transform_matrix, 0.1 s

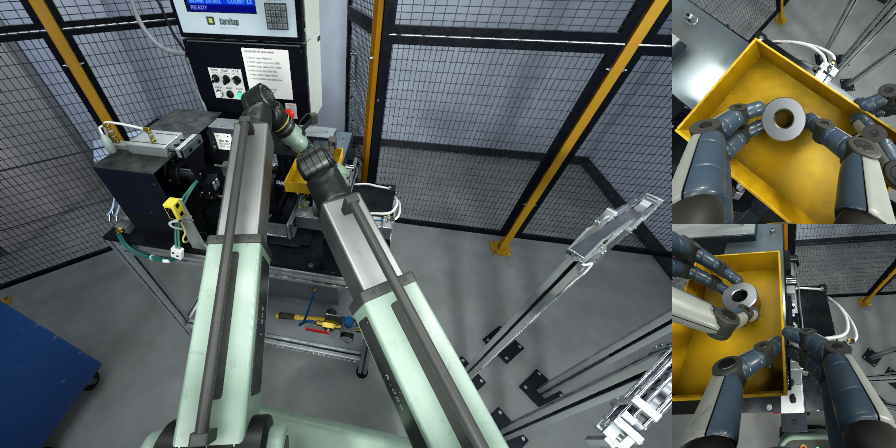R 664 136 266, 75 0 -66, 1 -100 0, 0, tips 0 -8 144, 12 6 146, -12 6 146. L 733 196 265, 34 -46 -82, -83 -56 -2, 41, tips 0 30 145, 12 -28 147, -12 -28 146. Camera 41 16 718, 70 13 -70, 18 -98 0
right matrix: 0.659 0.005 0.752 0.664 0.003 -1.000 0.004 0.136 0.752 -0.001 -0.659 0.266; gripper: 0.000; thumb: 0.000 -0.008 0.144; index: 0.012 0.006 0.146; middle: -0.012 0.006 0.146
left matrix: 0.453 -0.825 0.336 0.733 -0.683 -0.564 -0.465 0.196 0.573 -0.019 -0.819 0.265; gripper: 0.041; thumb: 0.000 0.030 0.145; index: 0.012 -0.028 0.147; middle: -0.012 -0.028 0.146

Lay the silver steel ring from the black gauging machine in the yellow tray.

right matrix: 0.659 0.005 0.753 0.664 0.002 -1.000 0.005 0.136 0.753 -0.001 -0.659 0.266; thumb: 0.000 0.020 0.126; index: 0.012 -0.017 0.133; middle: -0.012 -0.018 0.133
left matrix: 0.455 -0.825 0.336 0.733 -0.681 -0.565 -0.466 0.196 0.574 -0.017 -0.818 0.264; gripper: 0.047; thumb: 0.000 0.033 0.145; index: 0.012 -0.032 0.147; middle: -0.012 -0.032 0.146
